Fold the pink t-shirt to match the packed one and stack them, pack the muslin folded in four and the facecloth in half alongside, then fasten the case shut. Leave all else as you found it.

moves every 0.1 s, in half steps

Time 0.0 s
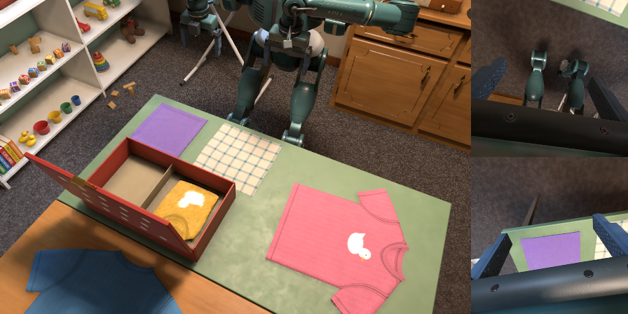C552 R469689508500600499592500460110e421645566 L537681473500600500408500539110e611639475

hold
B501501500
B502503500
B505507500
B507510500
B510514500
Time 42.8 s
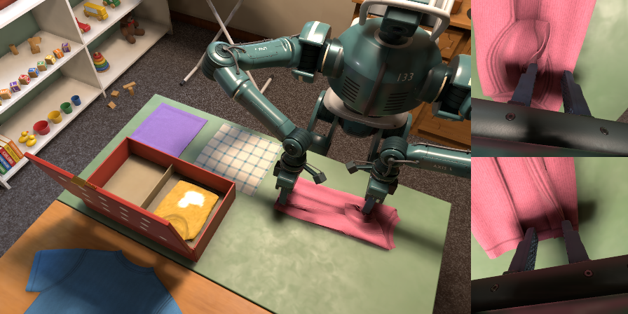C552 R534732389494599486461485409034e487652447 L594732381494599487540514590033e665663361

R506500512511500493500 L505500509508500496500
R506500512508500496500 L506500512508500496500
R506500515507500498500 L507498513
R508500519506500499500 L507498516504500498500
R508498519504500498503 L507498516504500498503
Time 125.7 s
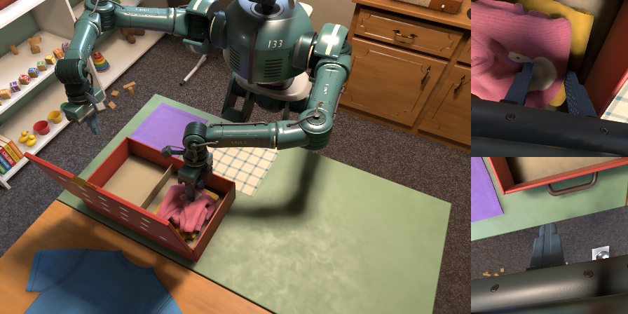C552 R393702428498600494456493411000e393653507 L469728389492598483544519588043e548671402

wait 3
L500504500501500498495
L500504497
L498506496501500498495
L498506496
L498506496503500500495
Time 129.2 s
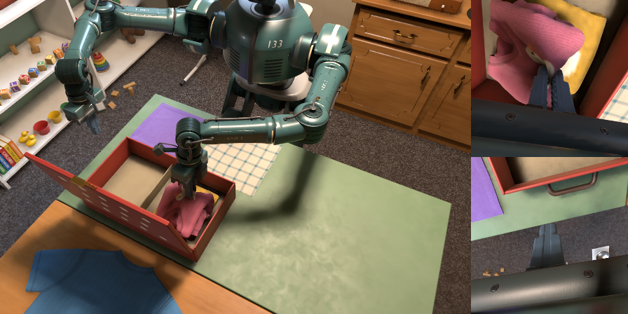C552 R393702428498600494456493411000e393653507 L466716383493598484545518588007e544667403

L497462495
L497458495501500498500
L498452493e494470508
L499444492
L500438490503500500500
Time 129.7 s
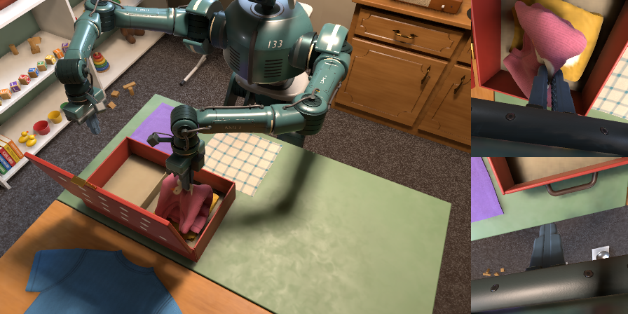C552 R393702428498600494456493411000e393653507 L466703381493599485545517588007e542660405

L502434488
L502432488
L504434488501500498500
L506438489
L510448490
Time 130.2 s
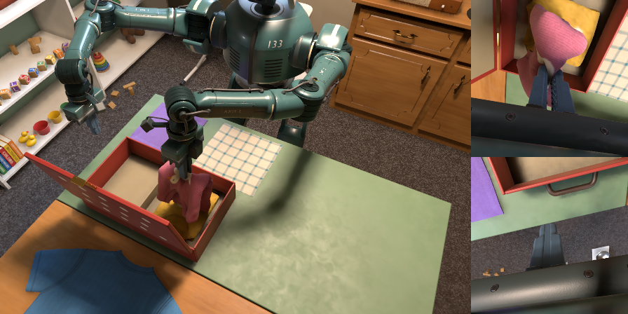C552 R393702428498600494456493411000e393653507 L467686379494599487545515588007e539652408

L515460491501498498500
L523468490
L536474490503500500500e530482491
L554476487503500500500
L569480484
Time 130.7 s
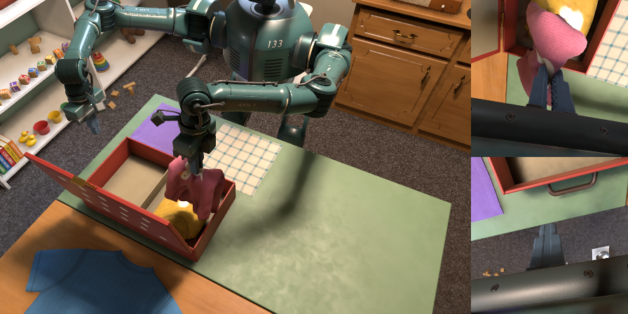C552 R393702428498600494456493411000e393653507 L477678376495599488545513589007e545647407

L579482484501498498500
L582484484503498500500
L581488485
L577494487504498498500e569496491
L570498489e564486497
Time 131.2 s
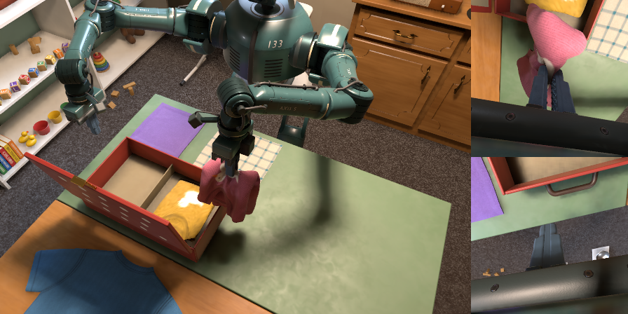C552 R393702428498600494456493411000e393653507 L498675372495599490543511590007e565647402

L562500490e558488501
L556504491e550498499
L553510491501498498500
L551514494
L547518496503498500500
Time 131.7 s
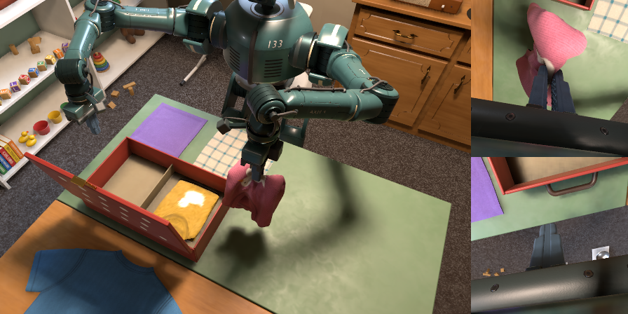C552 R393702428498600494456493411000e393653507 L513677370496600491542510590007e579647402

L542518495
L539520496503498500500
L537520496
L532520498501500498500
L530518498501500498500
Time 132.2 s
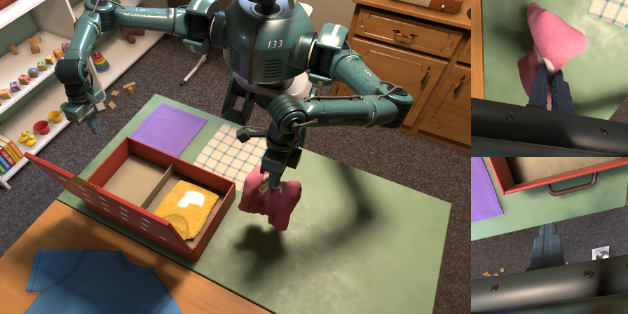C552 R393702428498600494456493411000e393653507 L523683369496600493542508591007e589652402

L527518498501498498500
L525518497
L522516498
L521514499
L518514499
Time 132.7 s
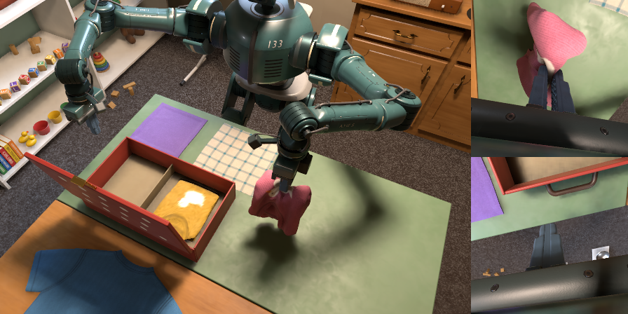C552 R393702428498600494456493411000e393653507 L529687369497600493541508591007e595655403

L518514499503498500500e515502504
L516514500e516500505
L511510499
L506504499
hold
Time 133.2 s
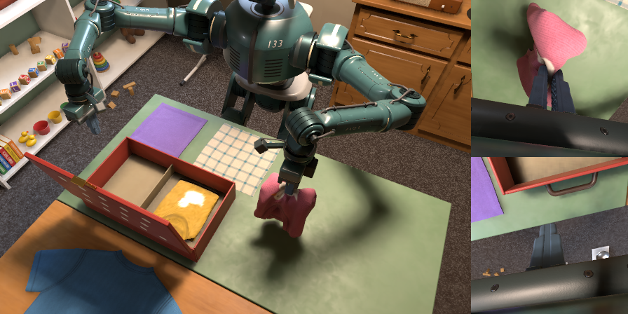C552 R393702428498600494456493411000e393653507 L532690368497600494540507591007e598655404

hold
hold
hold
hold
hold
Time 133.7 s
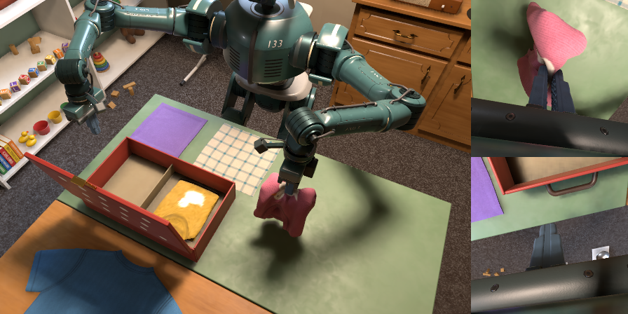C552 R393702428498600494456493411000e393653507 L532690368497600494540507591007e598655404

hold
hold
hold
hold
hold
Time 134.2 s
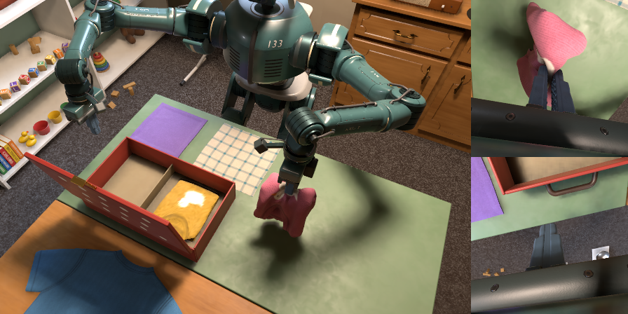C552 R393702428498600494456493411000e393653507 L532690368497600494540507591007e598655404

hold
hold
hold
hold
hold
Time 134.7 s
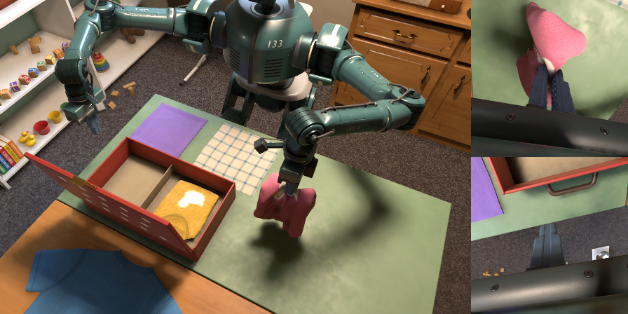C552 R393702428498600494456493411000e393653507 L532690368497600494540507591007e598655404

hold
hold
L500504503
L503510505497500500500
L505512507
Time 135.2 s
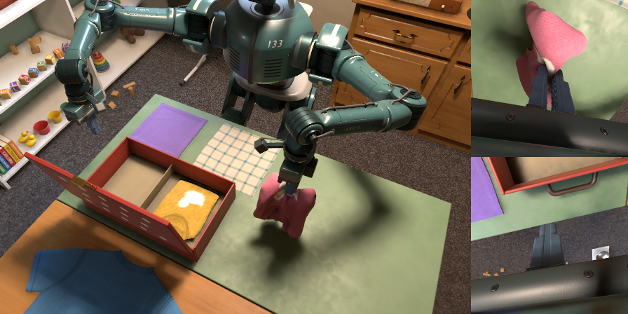C552 R393702428498600494456493411000e393653507 L532691369497600493540508591007e599656404

L504512508
L502514510499500502500
L502516510
L505518509499500502500
L506518512
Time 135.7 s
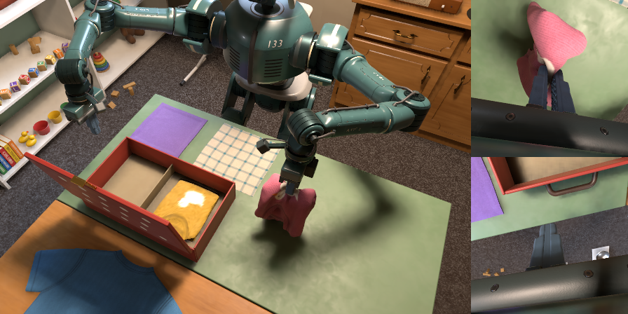C552 R393702428498600494456493411000e393653507 L533695372496600492540509591007e602658405

L506520515497500500500
L507524516
L511526519497500500500
L511528522497500503500
L511530524497500503500
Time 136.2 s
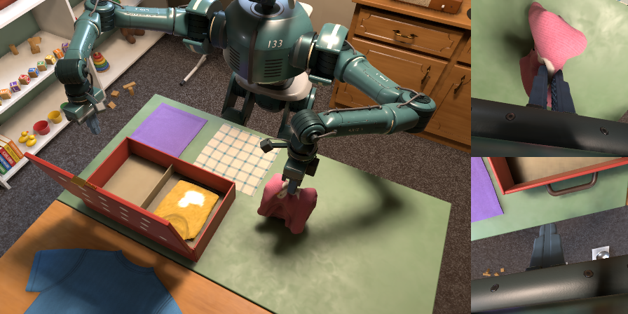C552 R393702428498600494456493411000e393653507 L536702377495599489540512591007e607661406

L512530527
L512532527497500500500
L513534528496500502500
L513534531
L513534531497500500500
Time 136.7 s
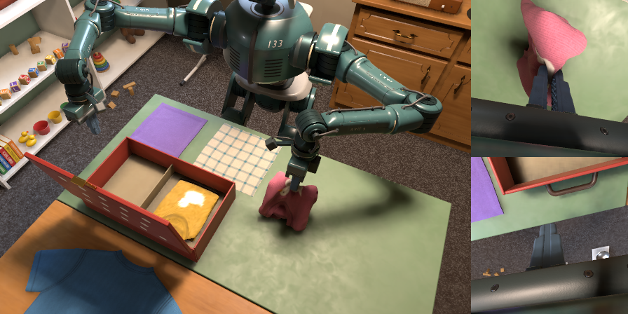C552 R393702428498600494456493411000e393653507 L539711385494599486540515590007e614665410

L513534531497500500500
L515534532496500502500
L515534532
L515534530499500502500
L513532528499500502500
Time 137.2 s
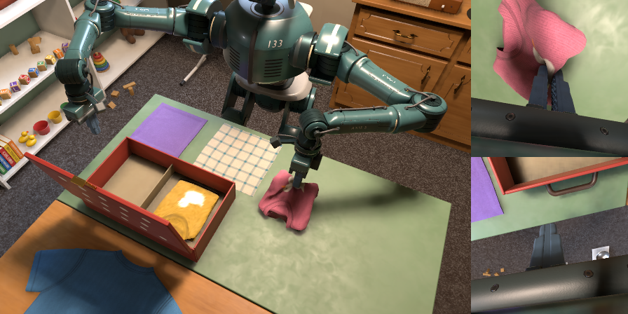C552 R393702428498600494456493411000e393653507 L543720393492598483540518590007e620669414

L513530528
L512528527499500502500
L511526524497500500500e514502511
L510522523
L509520520
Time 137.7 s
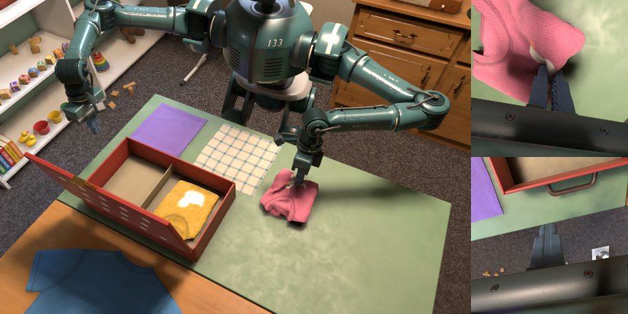C552 R393702428498600494456493411000e393653507 L546727400492598482540520590007e624670417

L509520520499500502500
L508516519
L507514516
L506512512
L506510512
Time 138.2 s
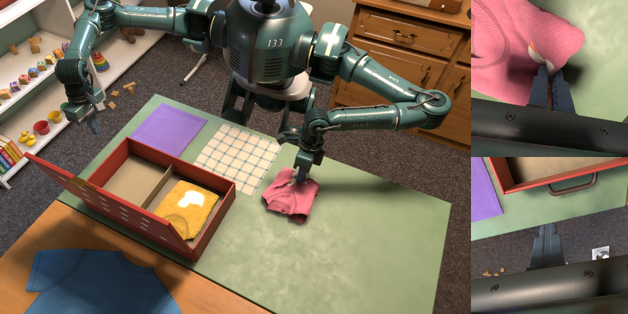C552 R393702428498600494456493411000e393653507 L548731404491598481540521589007e627672420

L506508512
L504508511
L504508508
L503504505
hold
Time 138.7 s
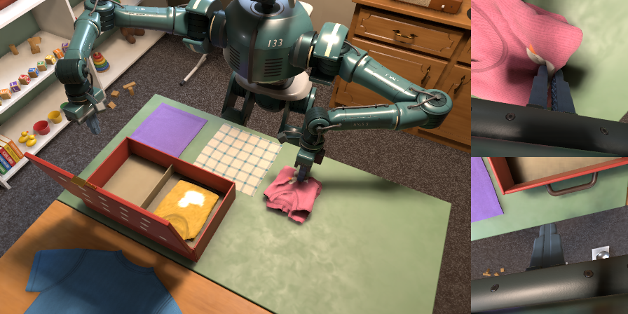C552 R393702428498600494456493411000e393653507 L549733406491598481540521589007e628673421

L500500500
hold
L500500500500500500505
L500500503504500498500
L502500504507500498504
L502498504508500496500
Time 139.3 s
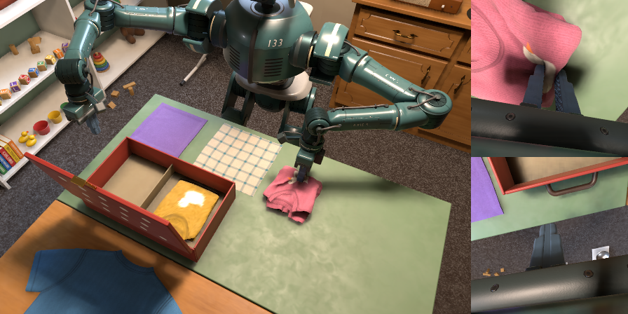C552 R393702428498600494456493411000e393653507 L549733407492598484540518590016e628673420

L502498507508500496508
L502500507508500496500
L504500508508500496506
L504498508507500495500
L505498509507500495507
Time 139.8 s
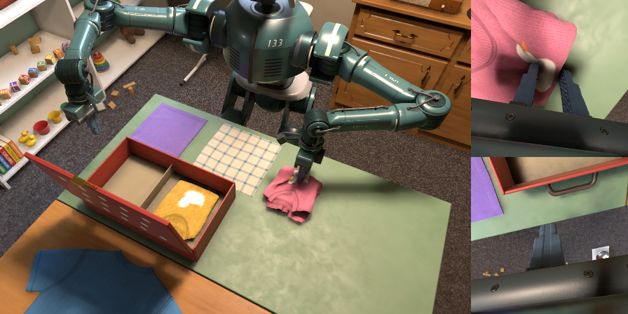C552 R393702428498600494456493411000e393653507 L550732409496599491540510591030e626672419

L505500509508500496500
L504500511507500498503
L504500511507500498500
L506498512507500498500
L506498512
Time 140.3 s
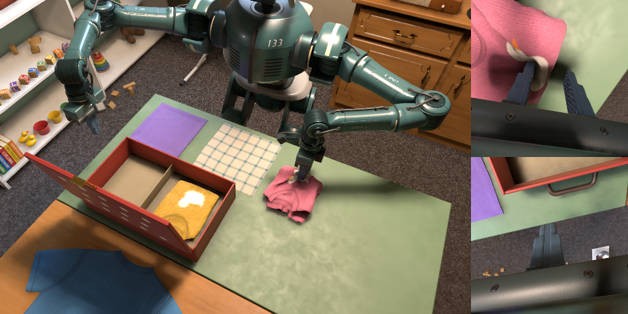C552 R393702428498600494456493411000e393653507 L551732411498600497541503591040e626672419

L507496513504500498500
L506496512
L504494508504500498500
L505492504
L506486499
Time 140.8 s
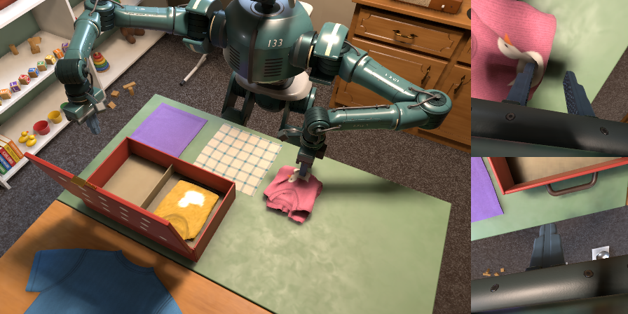C552 R393702428498600494456493411000e393653507 L552731414500600500541500591040e627672420

L509480495
L513474490
L517470485
L520468485
L522468482
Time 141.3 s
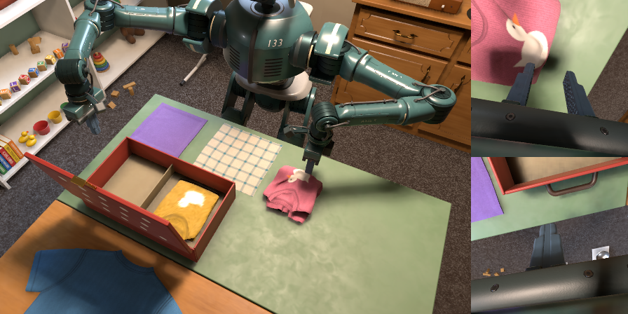C552 R393702428498600494456493411000e393653507 L556724411500600500541500591040e630670423

L522470482
L521474481
L519478479500500503500
L516482477502500504500
L514484473502500507497
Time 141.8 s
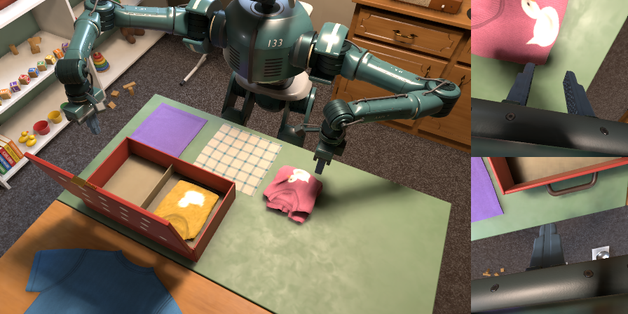C552 R393702428498600494456493411000e393653507 L562717406498600501541500591040e634669427

L512486466504500508500
L513486462504500508500
L511486458502500507500
L509488453502500507500
L508490452504500508500
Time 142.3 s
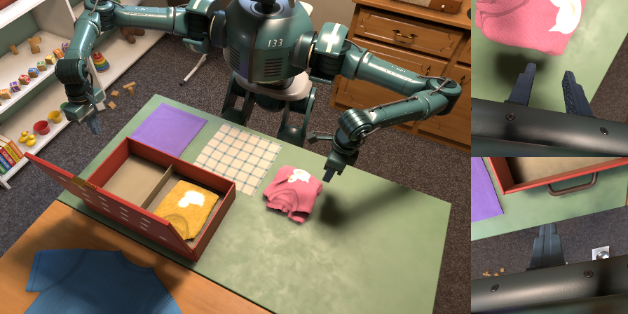C552 R393702428498600494456493411000e393653507 L565713395491599504541500591037e635669429

L506492454504500508500
L505496471
hold
L500500500
hold
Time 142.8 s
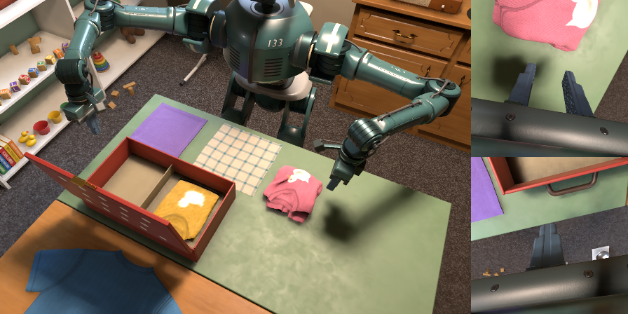C552 R393702428498600494456493411000e393653507 L566712389487599506541500591037e634669428

R503500500e501510498 Le498514499
R512500502 L497500497
R522498502 L497500495
R529496503 L498498493
R533500503500500497510 L498502493
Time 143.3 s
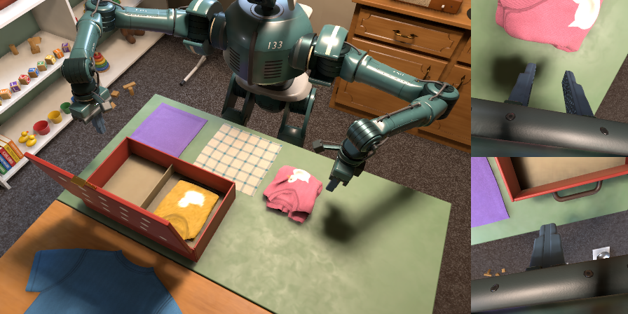C552 R398702429498600494456493411000e393654507 L565712388487599506541500591037e633670427

R536498503500500497507 L496502492
R539498503 L496500492
R544498502500498497500 L496500492
R550498502500498497504 L496500489
R556500501 L494500488
